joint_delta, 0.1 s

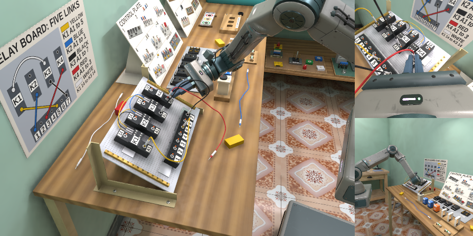R joints -19 57 -35 102 -58 -79 17, 700 105 128, 58 74 -34, 81 -47 36, 5. Torso joints 528. Base. Camera 298 831 708, 36 -68 -64, -88 -47 -1

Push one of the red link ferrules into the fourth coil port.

R502507503493503501499495 B500500500
